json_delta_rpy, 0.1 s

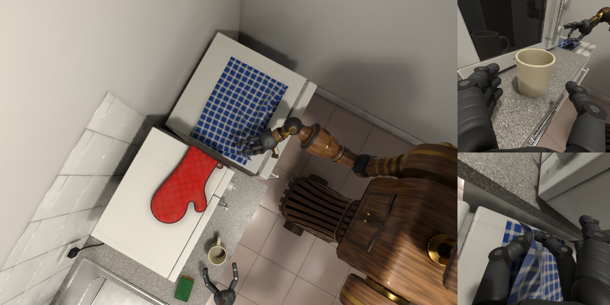R 579 -44 103, 42 72 -56, 69 15 71, 0, tips 0 -7 145, 23 78 145, 0 4 147, -23 78 145. L 456 465 134, 63 -75 -21, -77 -64 0, 108, tips 0 63 145, 23 -62 147, 0 -62 147, -23 -61 147. Camera 616 99 1385, 4 -8 -100, -88 -48 0

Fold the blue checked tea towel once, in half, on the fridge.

{"right": {"position": {"x": -1.2, "y": 1.9, "z": -3.9}, "rotation": {"roll": 1.3, "pitch": 0.7, "yaw": 0.5}}, "left": {"grip": 0.86}}
